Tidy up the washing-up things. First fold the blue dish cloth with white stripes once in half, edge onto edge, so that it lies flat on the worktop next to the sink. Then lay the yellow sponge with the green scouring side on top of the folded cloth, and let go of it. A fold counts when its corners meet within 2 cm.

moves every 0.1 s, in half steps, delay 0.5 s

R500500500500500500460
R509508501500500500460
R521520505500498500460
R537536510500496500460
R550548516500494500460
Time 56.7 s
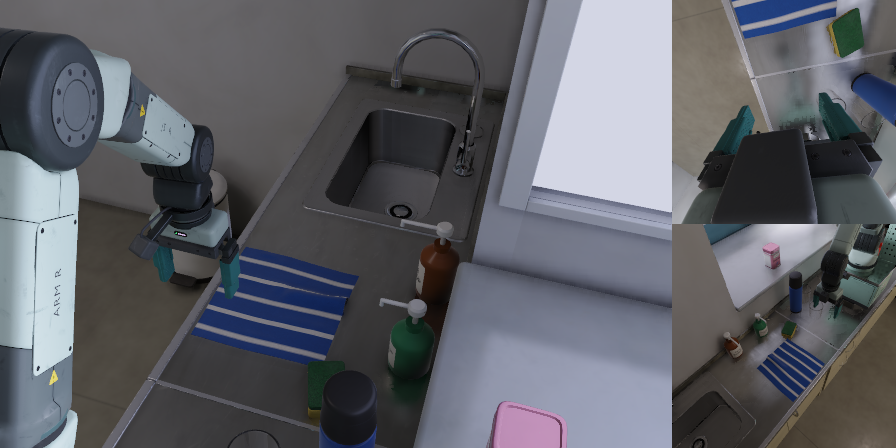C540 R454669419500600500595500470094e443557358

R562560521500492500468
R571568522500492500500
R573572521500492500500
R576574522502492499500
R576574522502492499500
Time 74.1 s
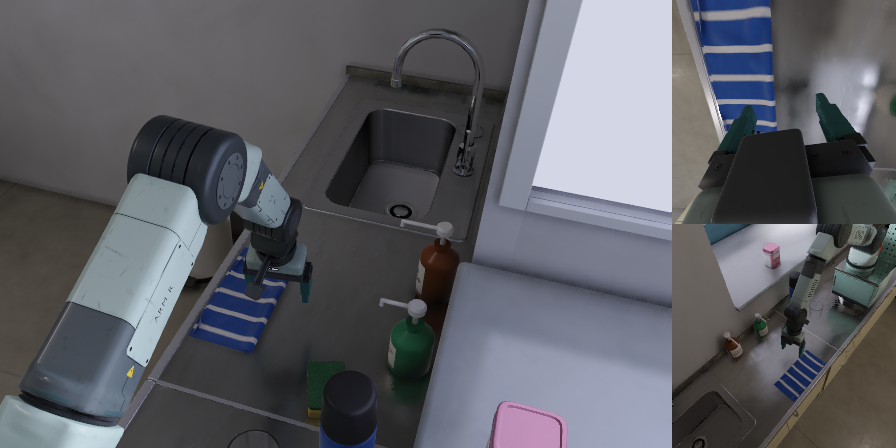C540 R482713455500598520599503486086e464596391

R550494408485488499500
R540512427489490500500
R528532452491494499500
R513542476
R504536494
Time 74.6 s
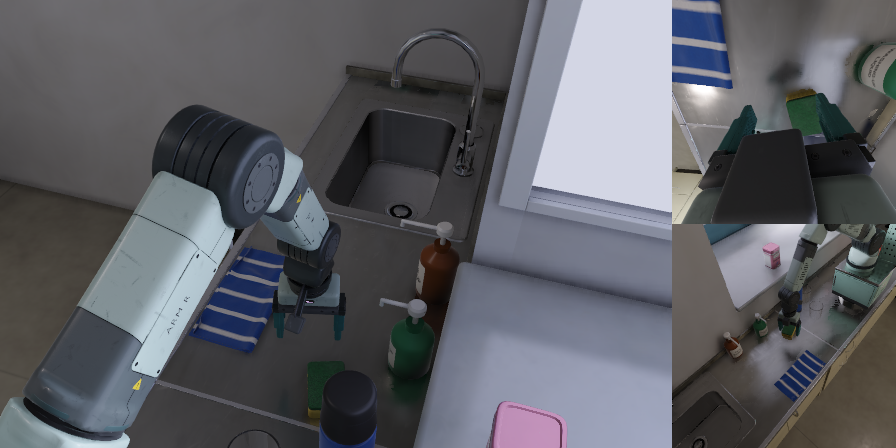C540 R497710427500600506600500499086e476586379

R502522499500500500500
R500508500
hold
hold
R490492520504502499460
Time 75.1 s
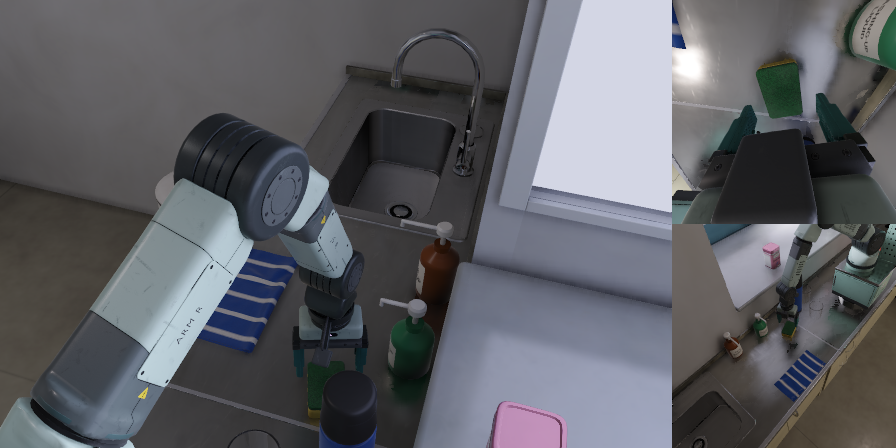C540 R503717416500600500600500504086e481589378

R479484541506504500460
R466478567510508499460
R462478579512510498500
R455484594514510497460
R450492600516512498468
R446498606516514498500
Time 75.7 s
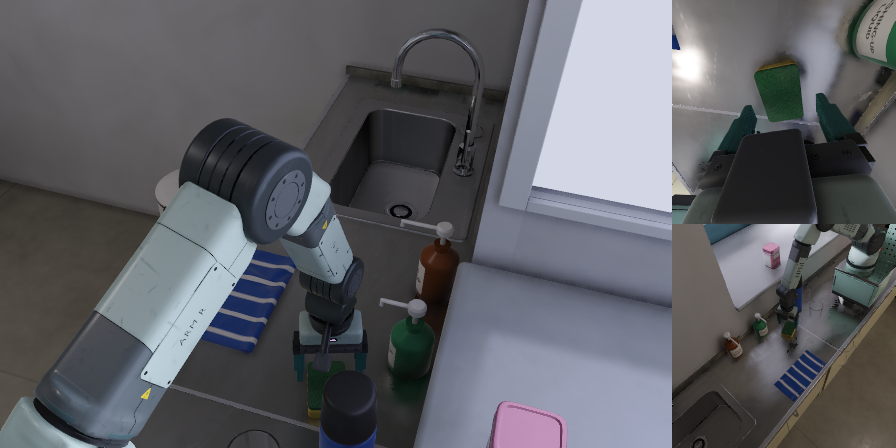C540 R502717419500600502600500504086e480590379

R446500606516514498500
R447502603516512498500
R446502606518514498500
R449502607518514498500
R450502605518514498500
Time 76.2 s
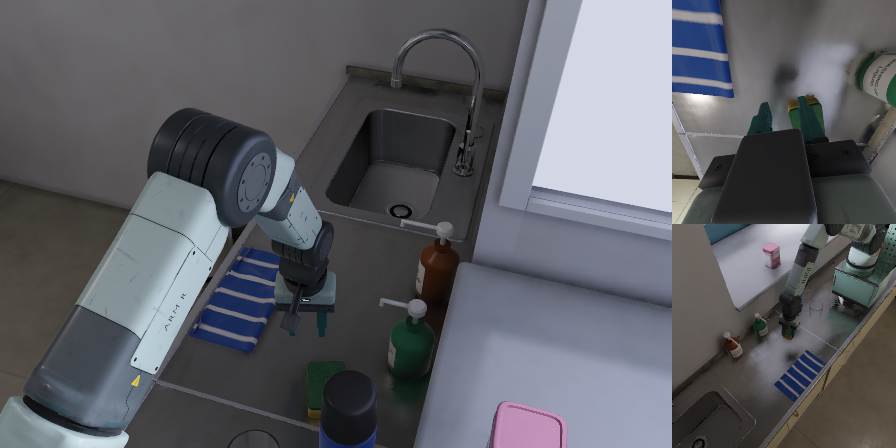C540 R491713441502599513600498494025e469592387

R448502605518512498500
R447500603518512498500
R448500605518514498500
R452504599516514497500
R460516586512510498500
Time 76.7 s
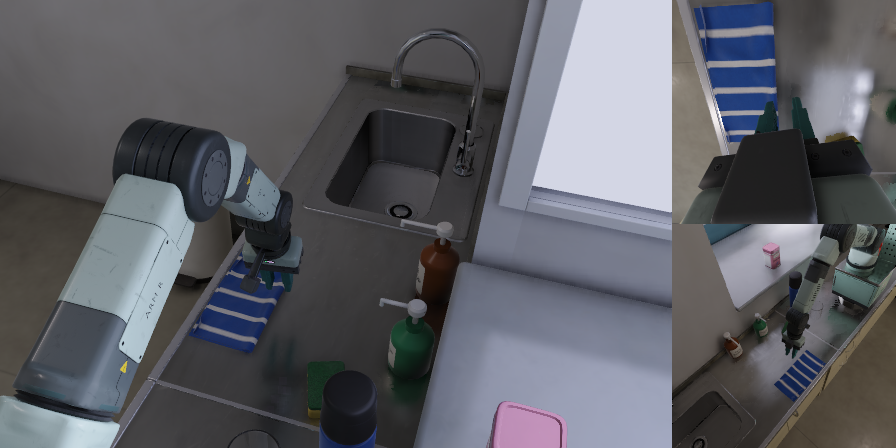C540 R477713469506596527598499481024e456602397

R469530568508506499500
R482536546
R490534527
R500520513502500499500
hold
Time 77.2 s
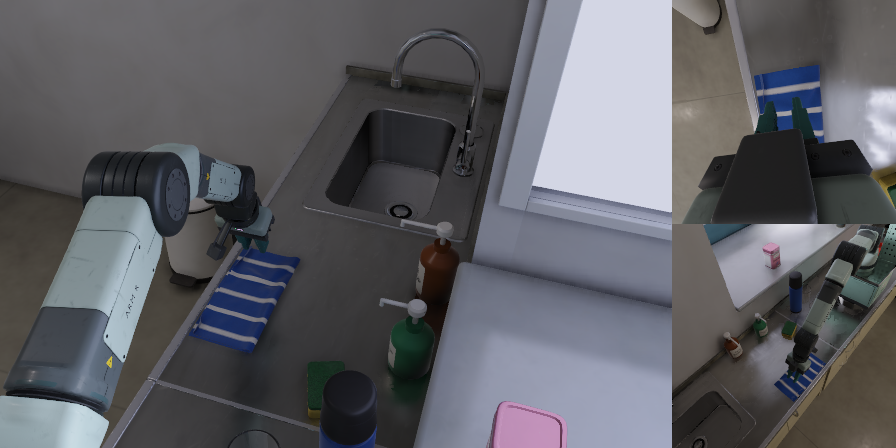C540 R464714495512591539595500470024e442621404

R503500501
hold
R498502501500500500497
R496514501
R494526502
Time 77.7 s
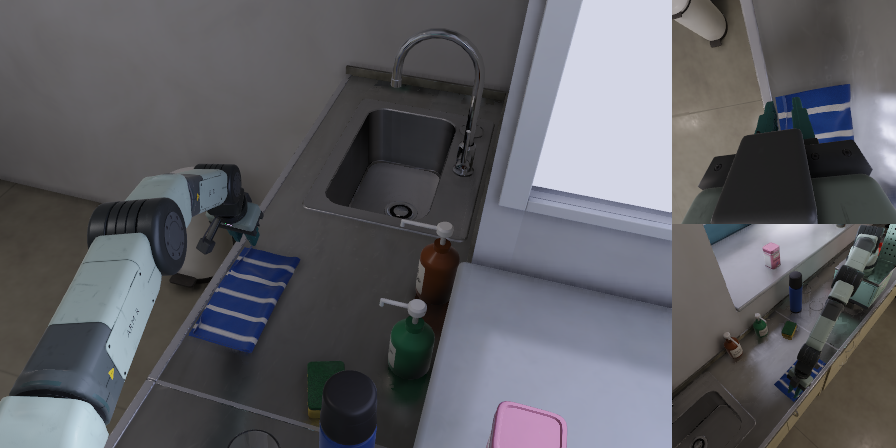C540 R460721504513590541595501468024e441635406

R496534501
R497530503
R499526503
R501520502
R502512499
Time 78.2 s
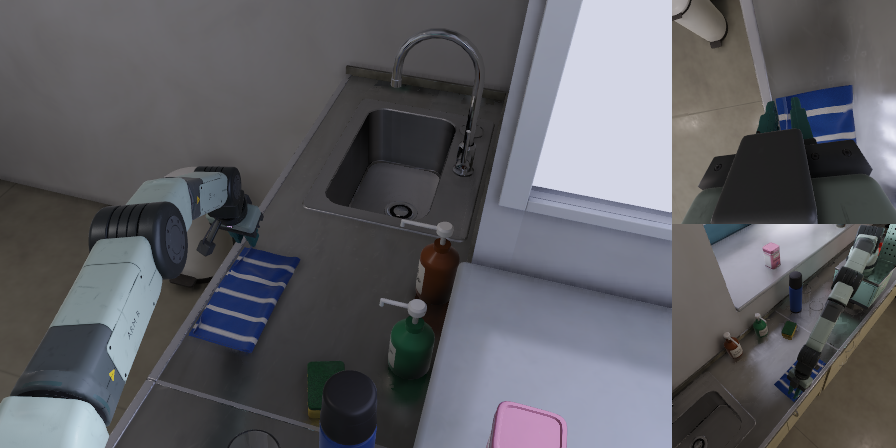C540 R460724504513590541595501468021e441638406

hold
hold
hold
R498502501500500500479
hold
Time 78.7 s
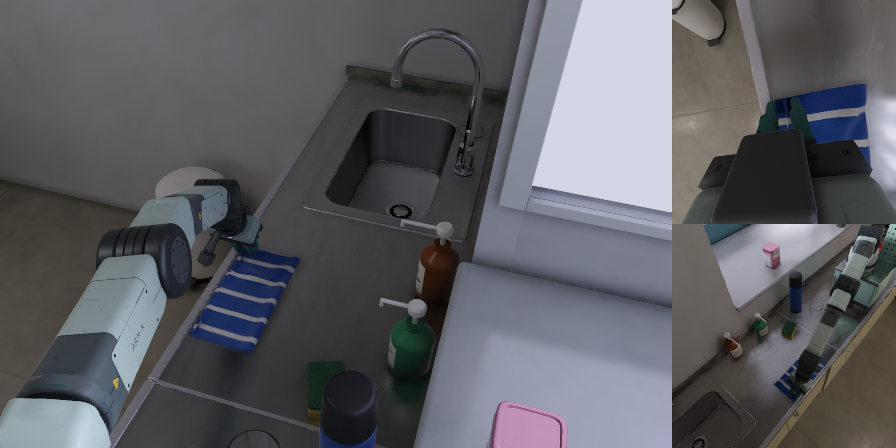C540 R459730505513590541595501468021e442645406

R500500500
hold
hold
hold
R497486499
R494472500
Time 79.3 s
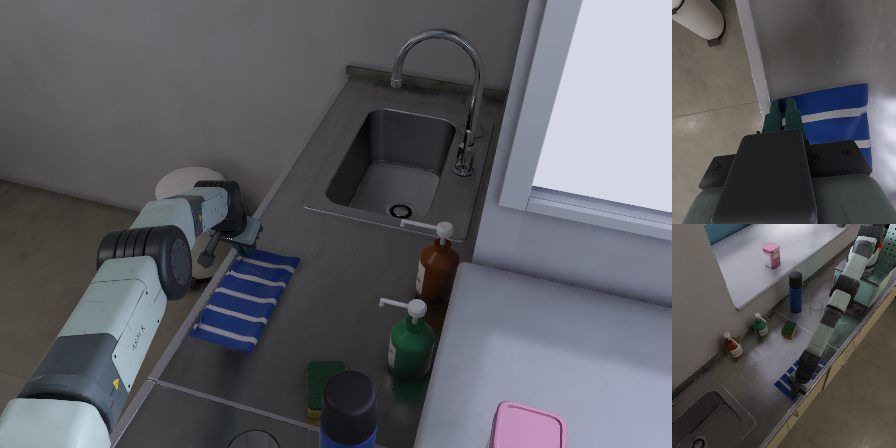C540 R459730505513590541595501468002e442646406

R489462504
R484472503
R485496505
R488522502
R494532502
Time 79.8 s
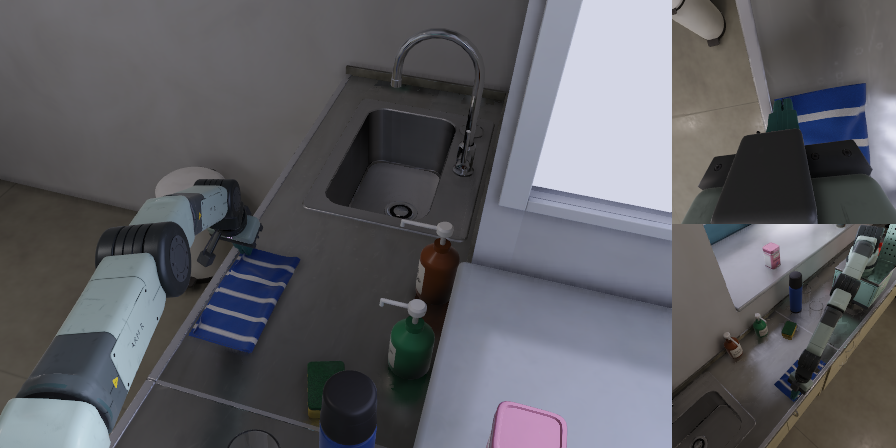C540 R459727505513590542595501468002e441642406

R497526503
R500516500
hold
hold
R498500501
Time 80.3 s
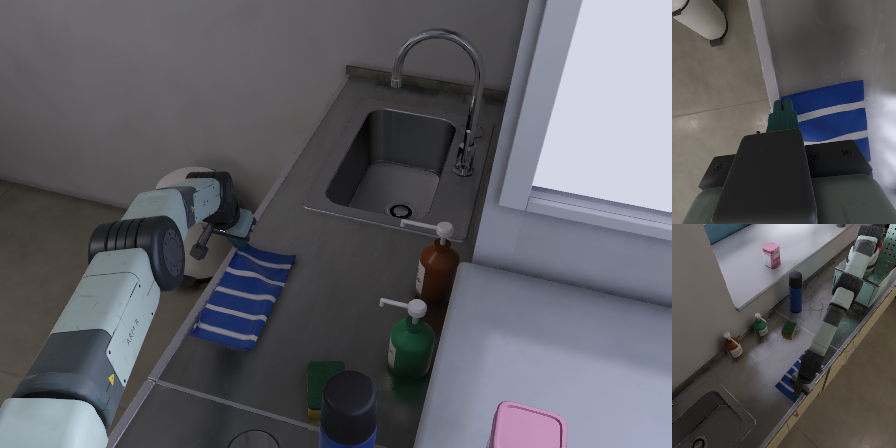C540 R456727505513590541595501468002e440642406

hold
hold
R500500500500500500526
R500498500
R500492500
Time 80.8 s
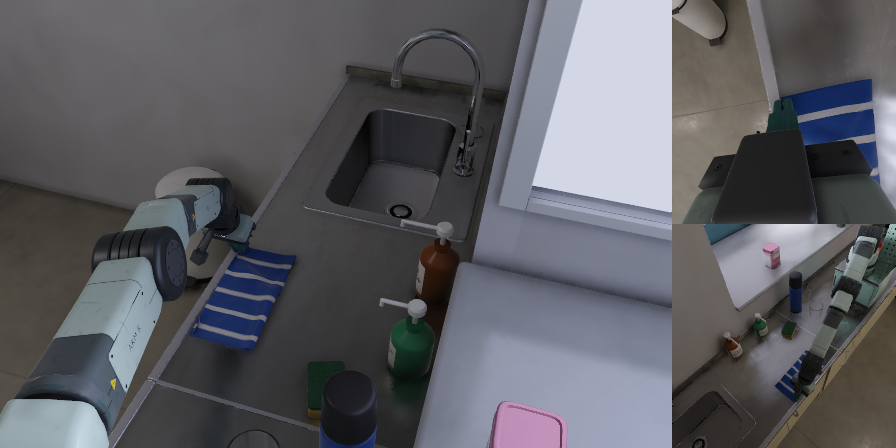C540 R456729505513590541595501468002e440647406

R500484500
R501472496
R503460490
R502452487
R502454487
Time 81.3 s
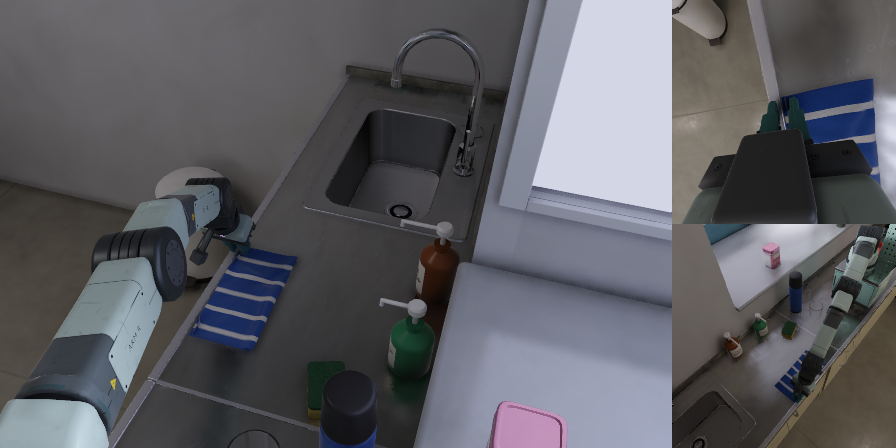C540 R456729506513590541595501468028e440646406

R501470491
hold
hold
hold
R509498484498498501540
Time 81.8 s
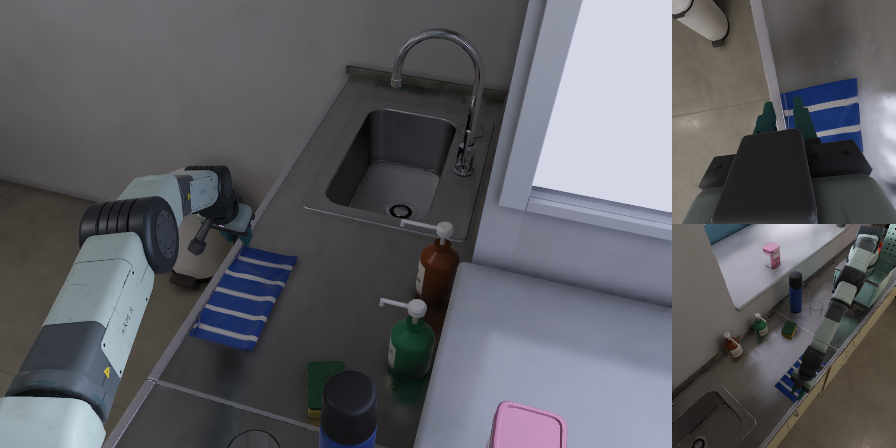C540 R456719503513590542595501468028e438631406

R518496466496496499540
R529494450492494501540
R533494436488492502540
R544492419486490503528
R545492412486488503500
R553490403484488502500
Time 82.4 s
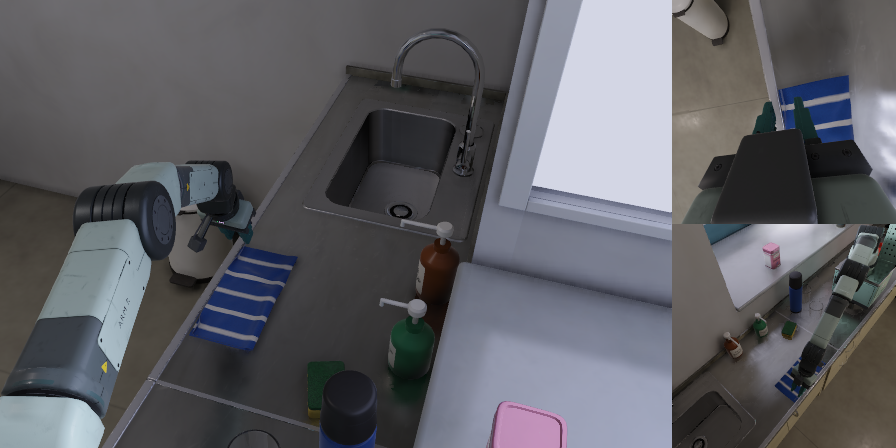C540 R458717500513591541595500469043e439625405

R550490406484486502500
R553490403484488502500e544446470
R551490404484488502500
R549490404484488502500
R553490403482488502500
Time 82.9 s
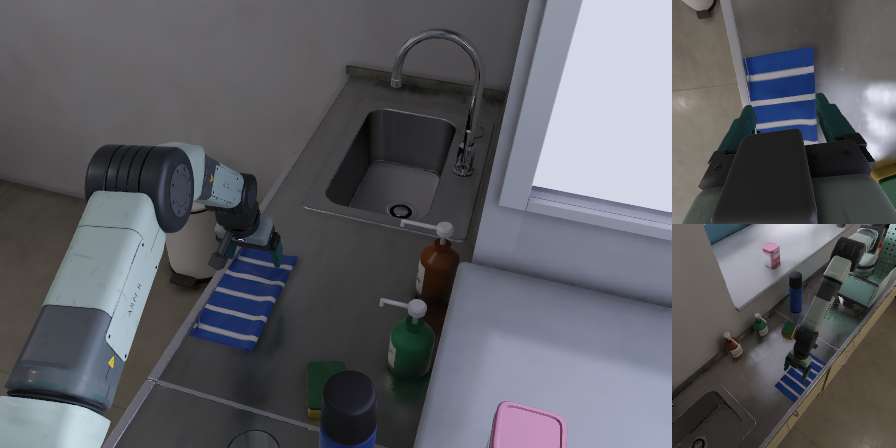C540 R468715479508595531598499478086e450608400

R550490406482488504500
R552490406484488503500
R552490406484488502500
R553490403484488502500
R549494409484488502500
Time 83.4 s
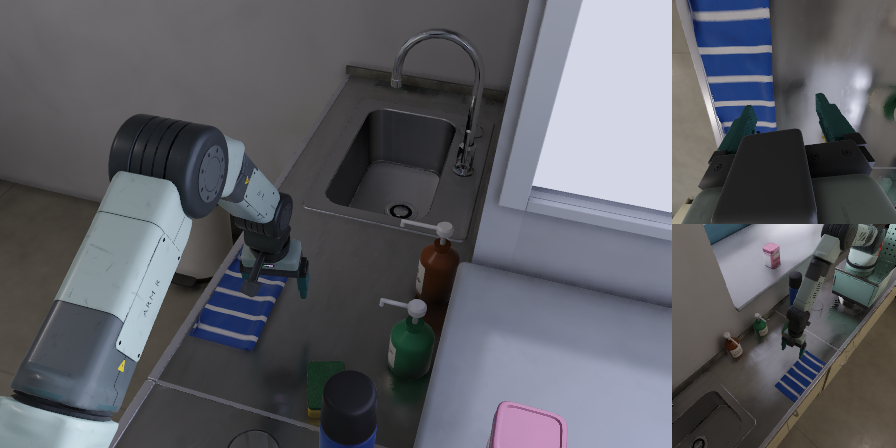C540 R482713454504598518599498490086e462595391

R549500409484488502500
R537520425
R530534447
R520538466
R513530476
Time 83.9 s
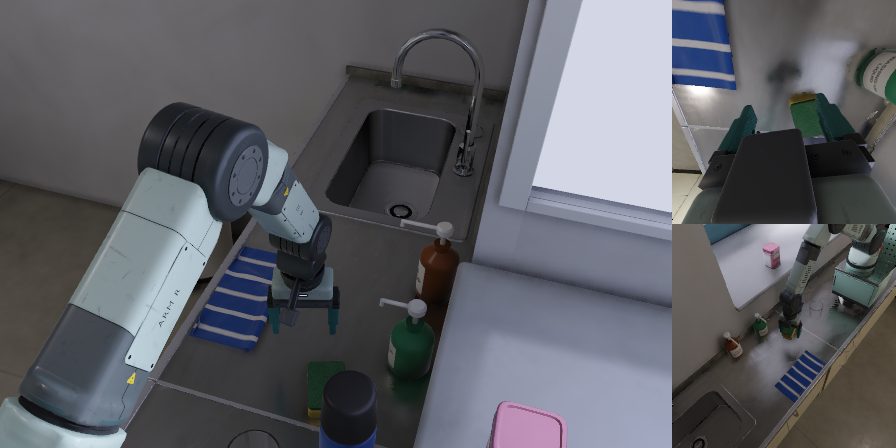C540 R495710430501600505600499501086e473587382

R504516488
hold
hold
hold
R500518500
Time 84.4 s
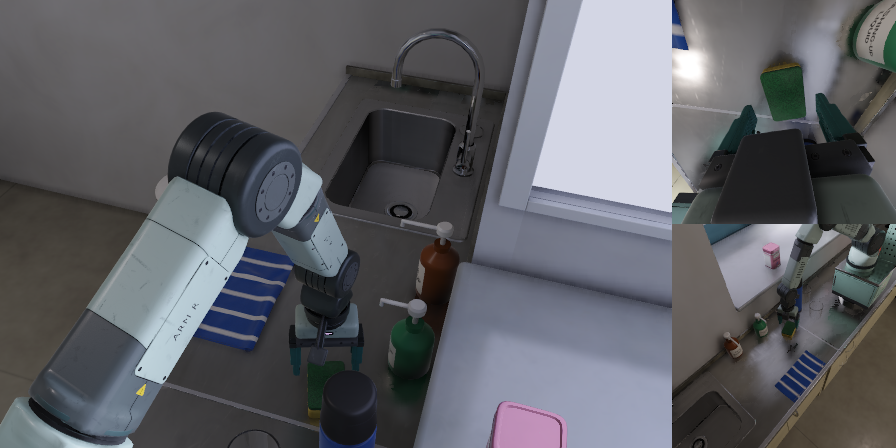C540 R502717417500600500600500504086e480589379

R500534500
R499546498
R500546500
R499542498
R500532500
R500518500
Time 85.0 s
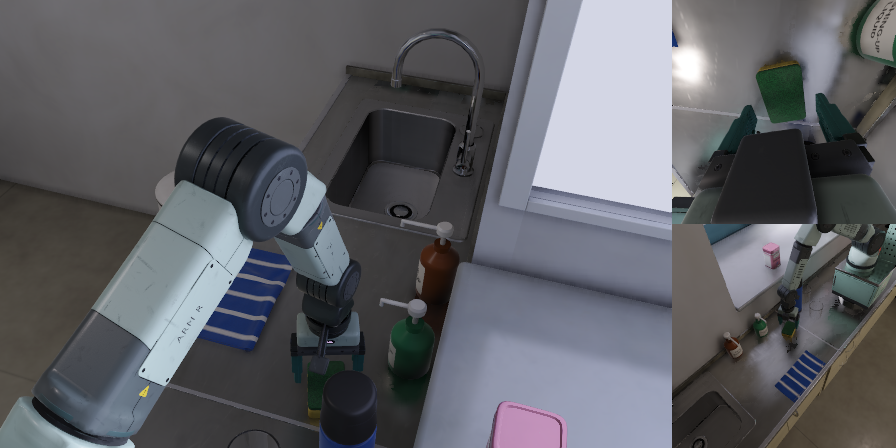C540 R502721416500600500600500504086e481592380

hold
hold
hold
R500498500500500500462
hold
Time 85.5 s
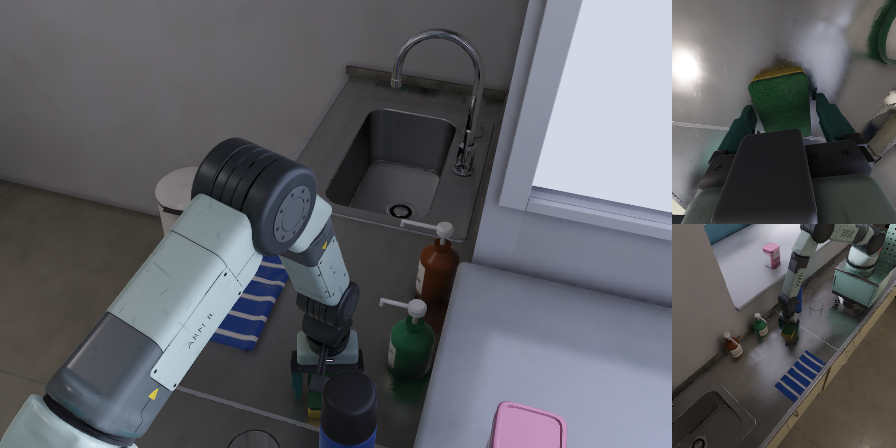C540 R502730416500600500600500504086e482599383

hold
hold
hold
hold
hold
R500500500
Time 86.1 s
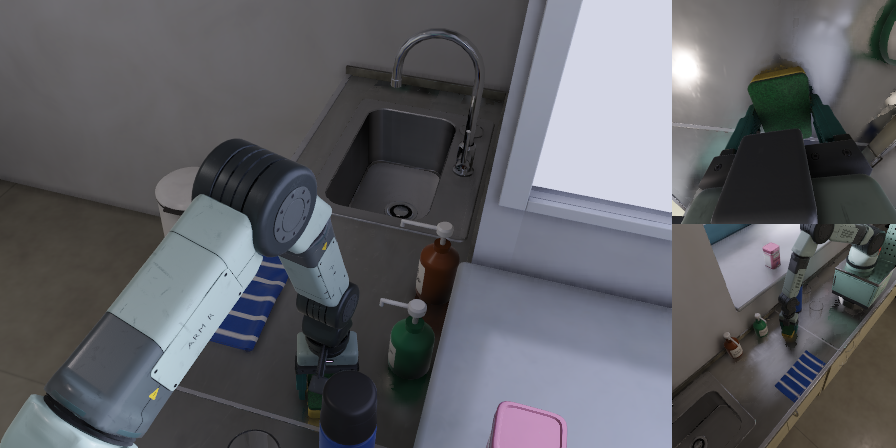C540 R502730416500600500600500504058e482599383

hold
R500498500
R500490500
R500476500
R501456502
R499436503
R486430520500502500500
R468442547498508501500
R449460573500512500500
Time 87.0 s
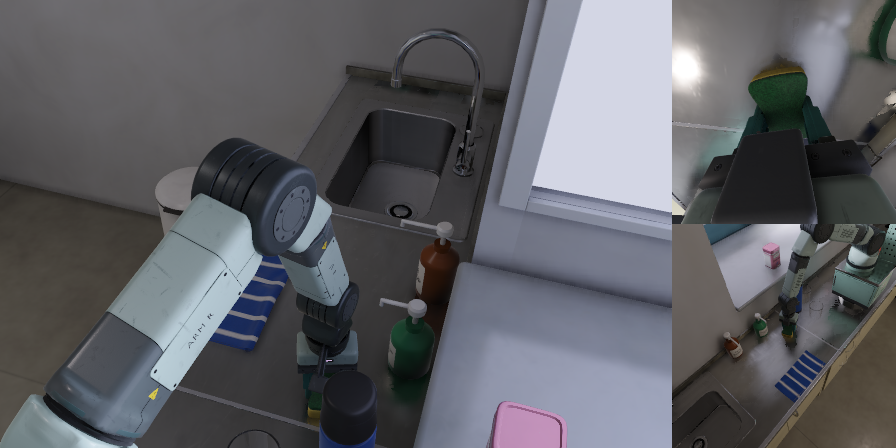C540 R502729416500600500600500504049e482597383

R442482584500514500500
R438496590500514500500
R437500592500514500500
R437500592500516500500
R437500592500516500500
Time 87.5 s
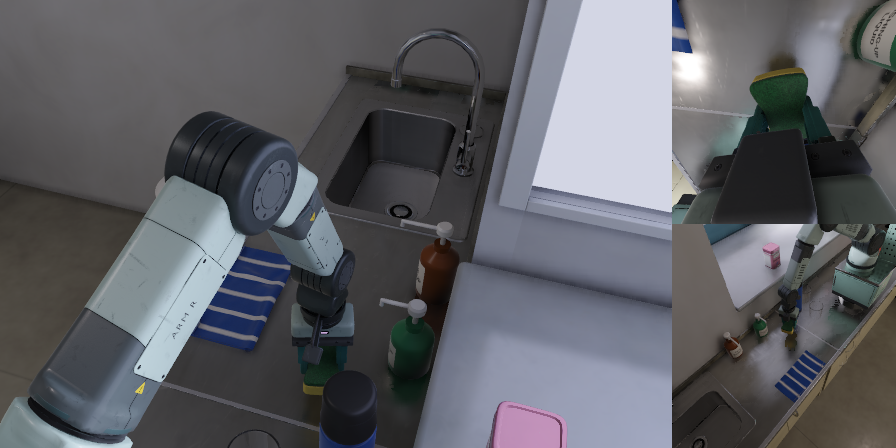C540 R498714422500600500600500500049e474588382

R438500590500514500500
R438500590500514500500
R438500590502514499500
R438500590503514501500
R446514576501512502500
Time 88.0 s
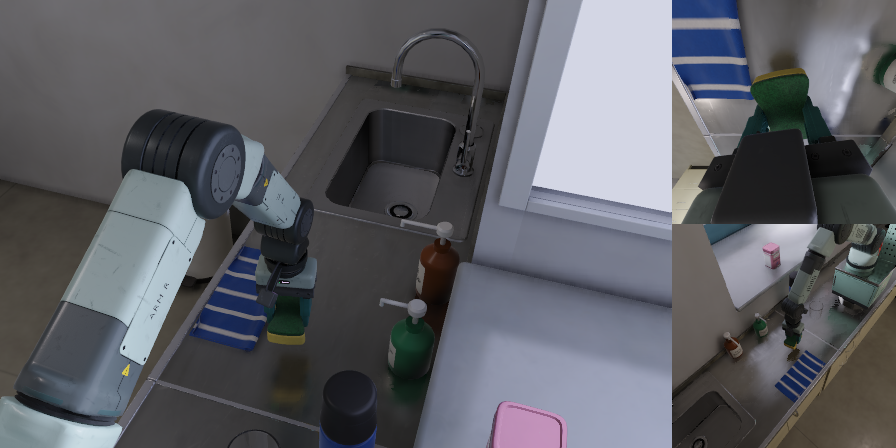C540 R483712443500600500599500488049e463595391

R465536552500508500500
R480550528502504499500
R494546513502502499500
R501530504
R500514500
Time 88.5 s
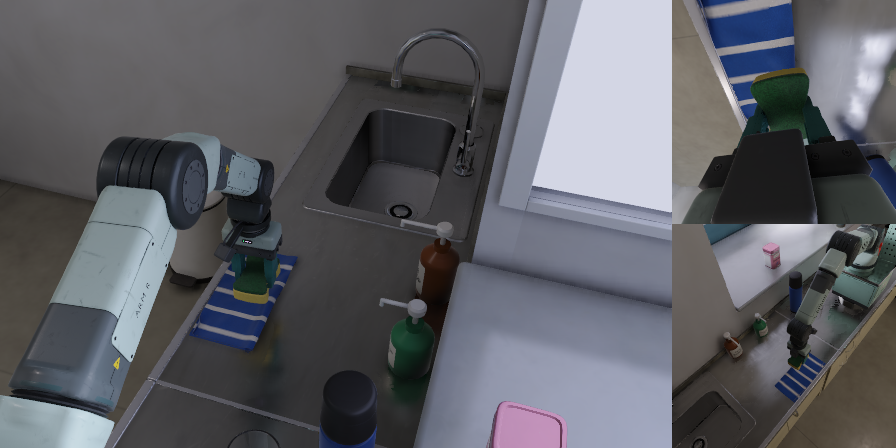C540 R467712467500600500597500476049e451609400

R500504500
hold
hold
R500516500
R500532500
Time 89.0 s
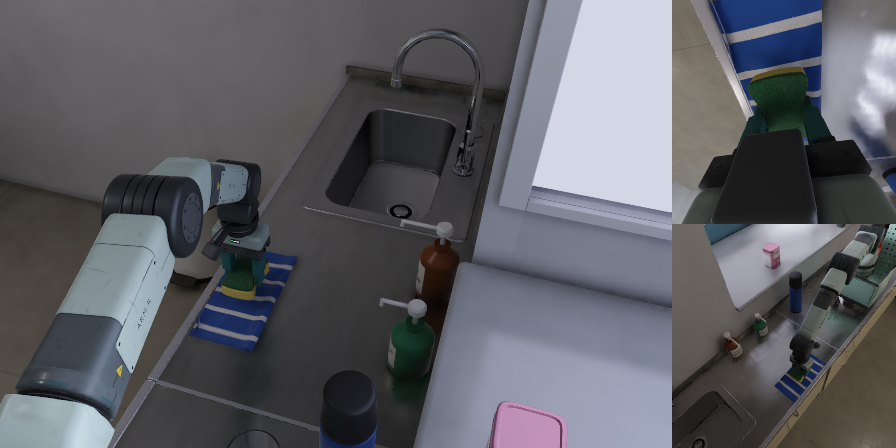C540 R462722474500600500596500471049e448624404

R499540498
R500530500
R500518500
hold
hold
R502502499500500500531
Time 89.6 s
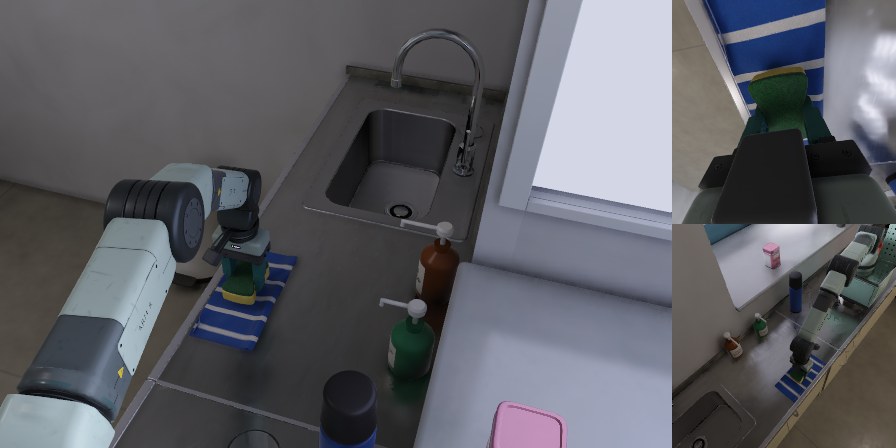C540 R462726474500600500596500472049e448626405

R500500500
R500500500
hold
hold
hold
hold
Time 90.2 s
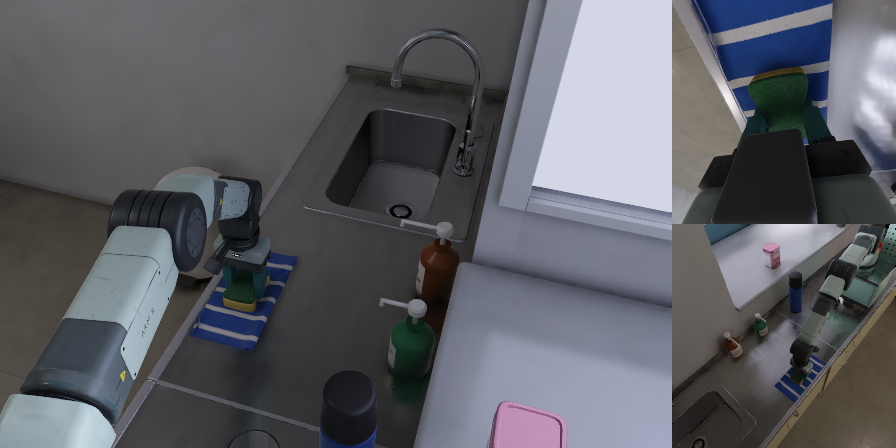C540 R462730474500600500596500472049e449630405

R500498500
R500492500
R500476500
R500458500
R500438500
R498426494
R491418475
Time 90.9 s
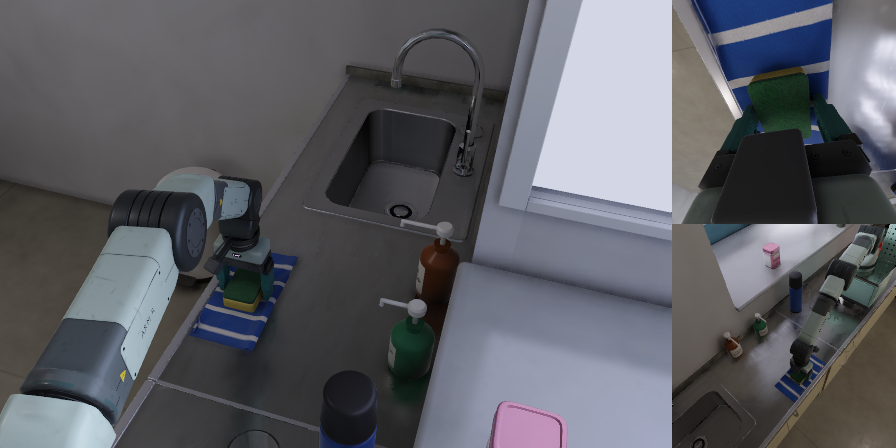C540 R462730474500600500596500472080e449629405

R486418454
R479432433
R474448420
R471456413
R473458412
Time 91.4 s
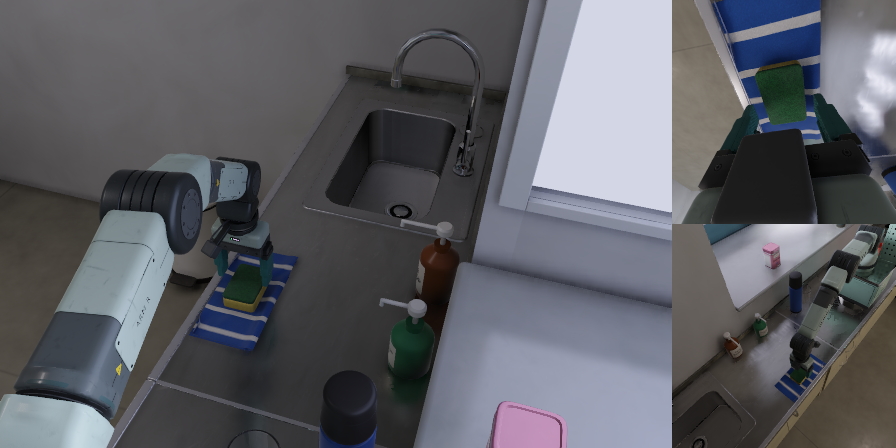C540 R462716473500600500596500472080e448614402

R475460418
R477464428
R481472441
R487480456
R492488477
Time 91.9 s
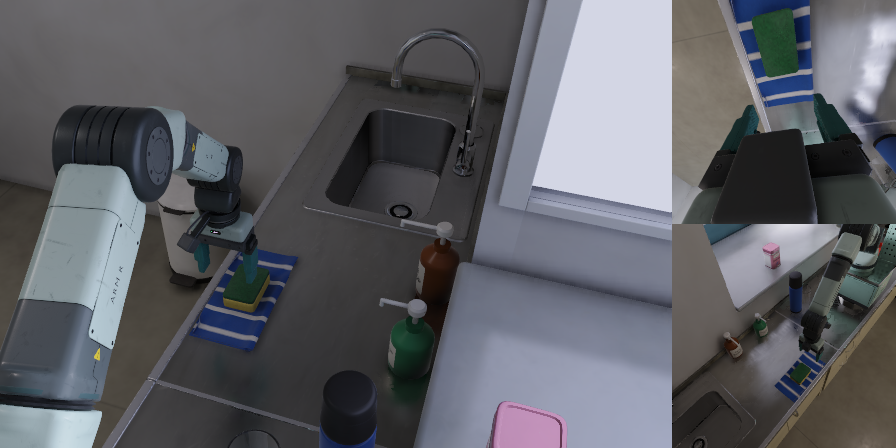C540 R456700454500600501596500472080e443587391

R497496492
hold
R500500500
hold
hold
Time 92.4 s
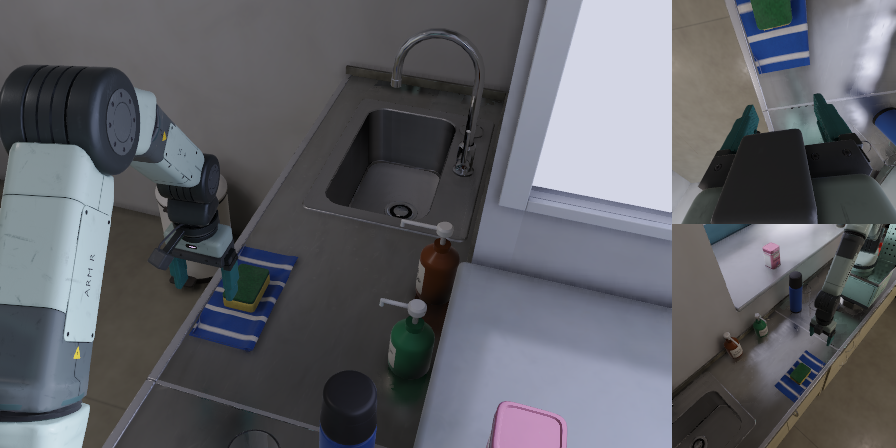C540 R451692439500600501596500472080e441575382

hold
hold
hold
hold
hold
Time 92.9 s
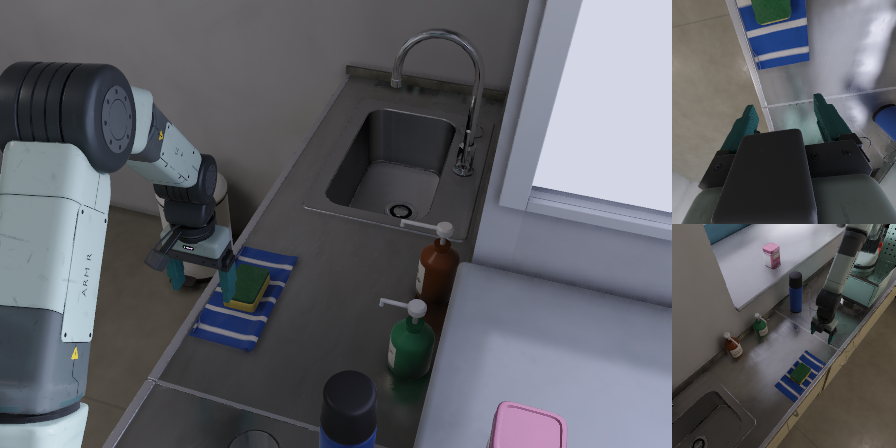C540 R450692438500600500596500472080e441575382

hold
hold
hold
hold
hold
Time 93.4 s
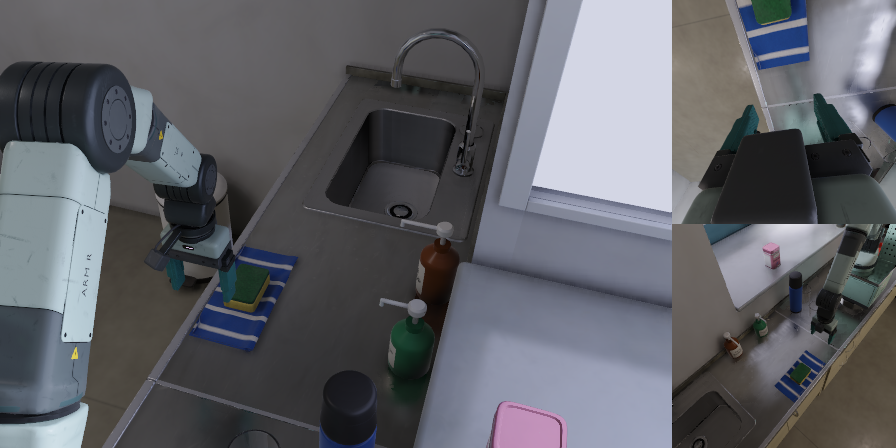C540 R450692438500600500596500472080e441575382

done
